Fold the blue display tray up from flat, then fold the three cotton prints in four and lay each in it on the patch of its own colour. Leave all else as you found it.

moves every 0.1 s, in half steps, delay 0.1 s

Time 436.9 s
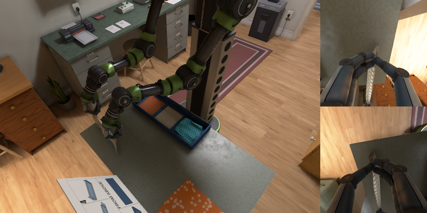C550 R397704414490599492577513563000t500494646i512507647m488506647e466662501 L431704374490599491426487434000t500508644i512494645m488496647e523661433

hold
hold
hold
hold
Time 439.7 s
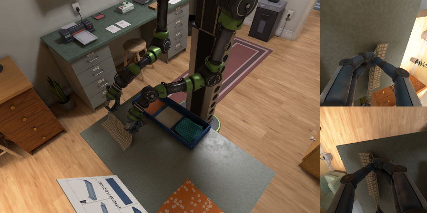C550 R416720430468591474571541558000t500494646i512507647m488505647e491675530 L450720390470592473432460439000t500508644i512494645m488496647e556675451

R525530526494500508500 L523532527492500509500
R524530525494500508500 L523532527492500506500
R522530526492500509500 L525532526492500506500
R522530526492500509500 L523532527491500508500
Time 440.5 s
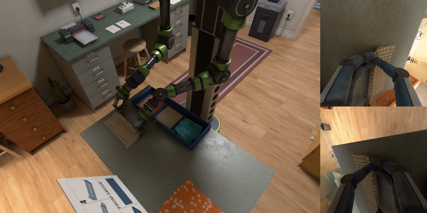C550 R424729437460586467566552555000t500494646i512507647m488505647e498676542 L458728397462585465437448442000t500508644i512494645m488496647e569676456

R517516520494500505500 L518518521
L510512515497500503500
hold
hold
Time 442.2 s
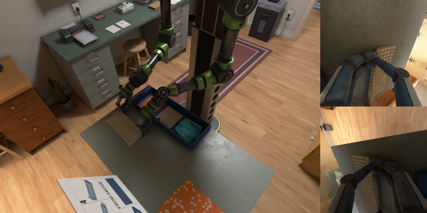C550 R426728440460586468567551554000t500494646i512507647m488505647e500676545 L461727399462586465437449442000t500508644i512494645m488496647e572676457

R501460507511500485500 L502464509512502487500
R502460506511500485500 L503462510511502485500
R505460509511500485500 L505462512511502485500
R506460510512500487500 L506462513511500485500
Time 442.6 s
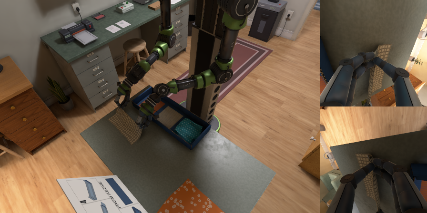C550 R427721440467590473570543557000t500494646i512507647m488505647e499676543 L462721400468590471433457440000t500508644i512494645m488496647e570676456

R508462512512498487500 L509464513512500487500
R509462513512498487500 L510464515512500487500
R509462513511500485500 L510464515512500487500
R510464515511500485500 L510464515512500487500
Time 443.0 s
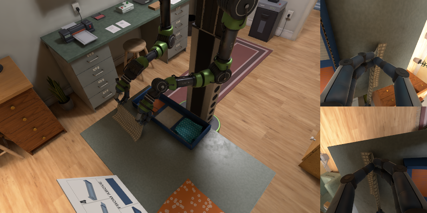C550 R429715442474594479573534560000t500494646i512507647m488505647e498676541 L464715402475594477430466437000t500508644i512494645m488496647e568676456

R510464515511500485500 L510464515511500485500
R509464513511500485500 L512464514511500485500
R510464515513500484500 L513464515513500484500
R511466517514500483500 L513464515514500486500
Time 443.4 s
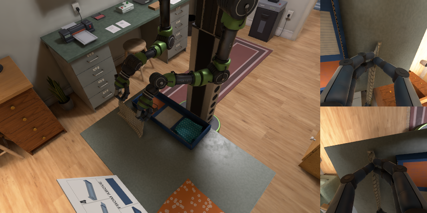C550 R431709444481597485575524561000t500494646i512507647m488505647e497676539 L466709404482597483428475435000t500508644i512494645m488496647e565676455

R514466517516500481500 L516468518517500483500
R514470517516500481500 L516470518517500483500
R512480514 L512480514512500487500
R505492509
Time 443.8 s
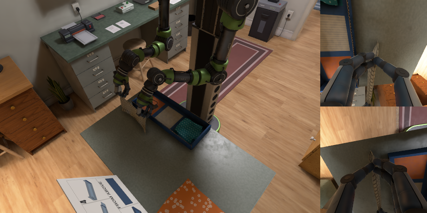C550 R434704446490599492577512562000t500494646i512507647m488505647e494676535 L468704406490599492426487433000t500508644i512494645m488496647e561676453

R492504499505500493500 L493504498505500493500
R481514490506500492500 L482514489506500492500
R474520482508500491500 L474520482508500491500
R472524479508498491500 L472524479508500491500
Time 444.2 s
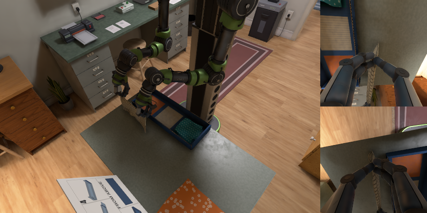C550 R432705445494600496578507563000t500494646i512507647m488505647e492676531 L467705405494600495426492433000t500508644i512494645m488496647e557675452

R471524478508498491500 L471524478508500491500
R469522479508500491500 L472522476508500491500
R469520479506500492500 L471520478506500492500
R469520479506500492500 L471518478506500492500
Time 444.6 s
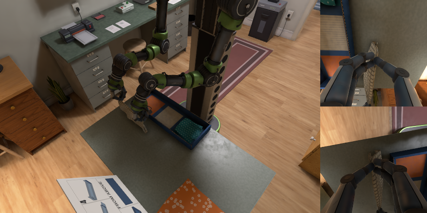C550 R427708441499600500578500563000t500494646i512507647m488505647e487674525 L462709401499600499426499433000t500508644i512494645m488496647e550674448

R471520478506500492500 L471518478506500492500
R471520478506500492500 L471520478506500492500
R471520478506500492500 L471520478506500492500
R472522479506500492500 L471522478506500492500
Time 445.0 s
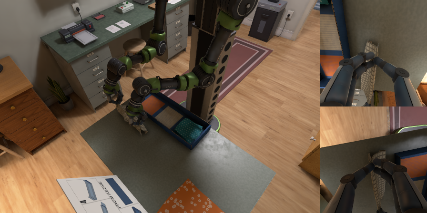C550 R423711437504600504577494563000t500494646i512507647m488505647e481672518 L458712397504600503426505433000t500508644i512494645m488496647e543672445

R472522479506500492500 L472524479508500494500
R473526481505500493500 L473524478506500495500
R473526481505500493500 L475526479506500495500
R473528481505500493500 L475526479505500493500
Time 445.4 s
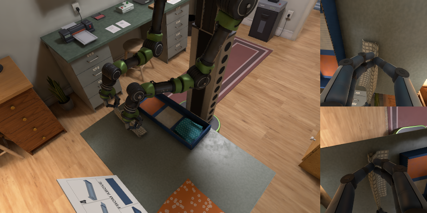C550 R419715433508599507577489563000t500494646i512507647m488505647e477670513 L454715393508599507426510433000t500508644i512494645m488496647e537669441

R473526481505500493500 L473526481505500493500
R473528481505500493500 L473528481505500493500
R474528482505500493500 L474528482506500495500
R474530482505500493500 L474530482506500495500
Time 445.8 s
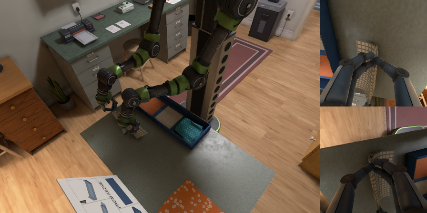C550 R414720429513599511576483562000t500494646i512507647m488505647e472666507 L449720389512599511427516434000t500508644i512494645m488496647e531666438

R476530484503500495500 L477530483506500495500
R476530484503500495500 L477530483503500495500
R477530485503500495500 L477530483503500495500
R477532485506500495500 L476530484503500495500
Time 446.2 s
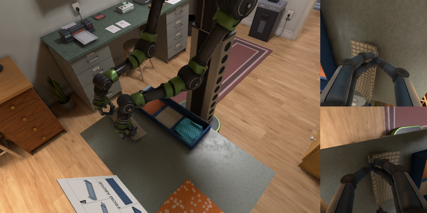C550 R411724427516598513576480562000t500494646i512507647m488505647e467663502 L446724387515598513427520434000t500508644i512494645m488496647e525662434

R476530484506500495500 L476530484506500495500
R474528482505500496500 L474530482506500495500
R474528482503500495500 L476528481505500496500
R477526483503500495500 L477526483503500495500
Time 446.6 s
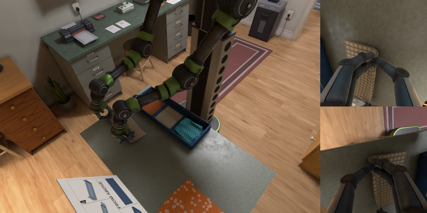C550 R407729423519597516575476561000t500494646i512507647m488505647e461657496 L442729383518597516428524435000t500508644i512494645m488496647e518656429

R482520489 L484518487
hold
hold
hold
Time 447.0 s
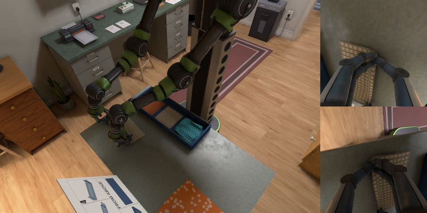C550 R405731421520596517575474561000t500494646i512507647m488505647e457652492 L440731382519597517428526435000t500508644i512494645m488496647e513652427

L500502503
hold
hold
hold
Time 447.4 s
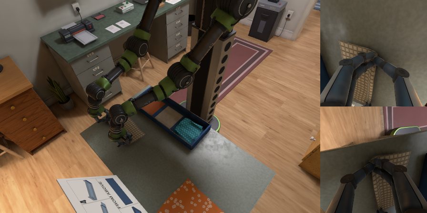C550 R405731422520597517575474561000t500494646i512507647m488505647e457652492 L440731382519597517428526435000t500508644i512494645m488496647e513652427

hold
hold
R502498506
hold
hold
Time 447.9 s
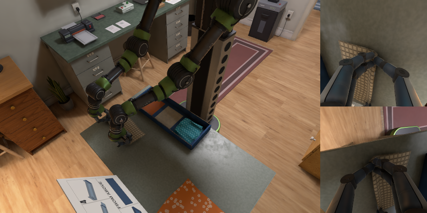C550 R405731422520596517575474561000t500494646i512507647m488505647e458653492 L440731382519597517428526435000t500508644i512494645m488496647e513652427

R501500504
hold
hold
hold
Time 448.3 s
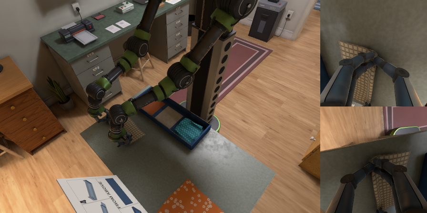C550 R405731422520596517575474561000t500494646i512507647m488505647e458653492 L440731382519597517428526435000t500508644i512494645m488496647e513652427

R500500503 L500500503
R500498503t500503497i500498498m500498498 L498498501t500499499i500498500m500501498
R498498501t500493499i500507499m500508499 L497498500t500507501i500491502m500491500
R497496500t500486500i500513500m500514500 L496496498t500513501i500487502m500485500
R496496498t500485501i500513501m500515501 L493496498t500513502i500488502m500485501
R493492498m500510501 L493494498t500508501
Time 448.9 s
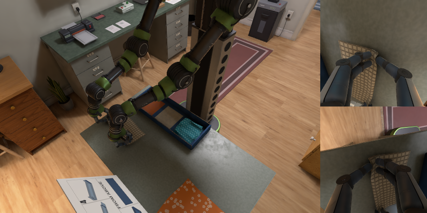C550 R405730421520597517575474561017t500483646i512517646m488516646e457652492 L439731381519597517428526435018t500519645i512483647m488484646e513652426

R493488498t500496500m500504500 L492490496t500503500i500497500
R493482498i500501500 L492482496
R493468498 L493468495
R497456500 L496458498
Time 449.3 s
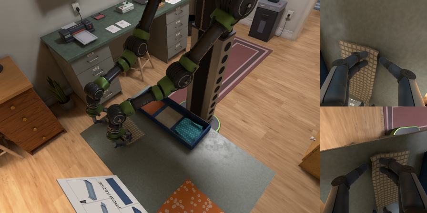C550 R403728420520597517575474561025t500479646i512520647m488520646e457651491 L438728380519597517428526435025t500522645i512480647m488480647e512651426

R505454506498500501500 L501456504498500501500
R516462515495500504500 L509462511498500504500
R529478525494502508500 L521476522495500507500
R540492534492502509500 L533490530492502509500
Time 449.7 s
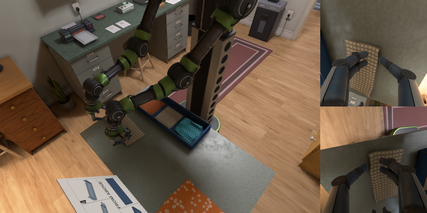C550 R405721421518597515576477561025t500479646i512520647m488520646e460656495 L439722381517597516428524435025t500522645i512480647m488480647e515654428

R548502541491502511500 L541500536489502512500
R552508543491502511500 L545506538489502512500
R552508543489504512500 L546508539489500512500
R552508543490504513500 L546508539489500512500
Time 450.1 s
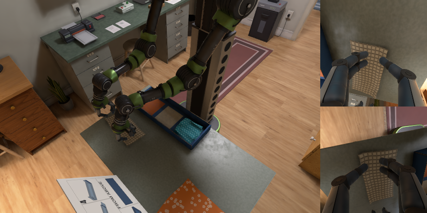C550 R413722427512599509578485561025t500479646i512520647m488520646e470665505 L446722386511599510426515435025t500522645i512480647m488480647e527664435

R550508544490502513500 L545508541489502512500
R552508543491502511500 L545506541488502513500
R549510542491502511500 L545506541488502513500
R546508539491502511500 L542506538489502512500
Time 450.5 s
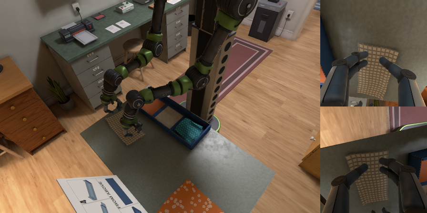C550 R421723433505600504579494560025t500479646i512520647m488520646e480671516 L453723392503600503425505435025t500522645i512480647m488480647e539670442

R534508531494502508500 L532506528
hold
L506504508498500501500
hold
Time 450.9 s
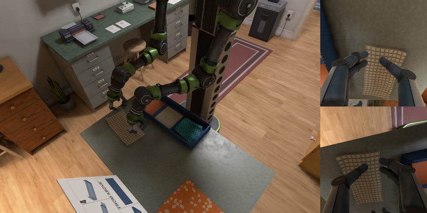C550 R425723436501600501580498560025t500479646i512520647m488520646e485673522 L457723395500600500424500435025t500522645i512480647m488480647e546673445

hold
hold
hold
R498510504498502501500 L500512503500498500500
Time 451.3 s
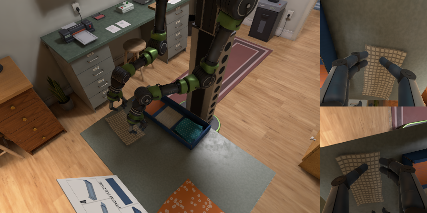C550 R425723436501600501580498560025t500479646i512520647m488520646e485673522 L457723394500600500424500435025t500522645i512480647m488480647e546673446

R497522503 L498524504500496500500
R494532502498504501500 L497532503497494500500
R494536502498504501500 L497536503497494500500
R493536504497504503500 L497536503497494500500
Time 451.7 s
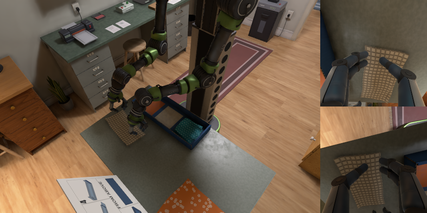C550 R425727436501600500581499558025t500479646i512520647m488520646e485673522 L457727394499600499426499433025t500522645i512480647m488480647e546673446

R494534502497504503500 L498534501498494501500
R495526504 L500524503
hold
hold
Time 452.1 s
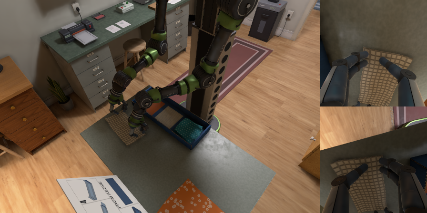C550 R424731436500600499582501557025t500479646i512520647m488520646e485674522 L457731394499600499428498431025t500522645i512480647m488480647e546673446

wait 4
R497502503
hold
hold
R498502501
hold
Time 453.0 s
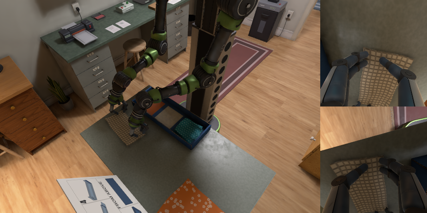C550 R424732436499600499582501557025t500479646i512520647m488520646e485674522 L457732394499600499428498431025t500522645i512480647m488480647e546673446

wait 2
R498504504 L500506503
R498510504 L498512501
R498514504501500502500 L498516501
R500514503 L497514503
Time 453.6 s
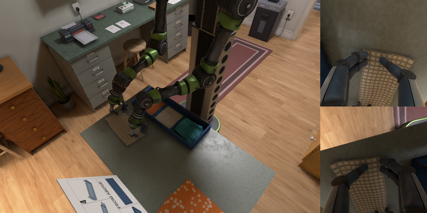C550 R424733436499600499582501557025t500479646i512520647m488520646e485673522 L457733394499600499428498431025t500522645i512480647m488480647e546673446

R500512503 L498508504
R501512504 L500504503
R500510503 L500506503
Li500499500
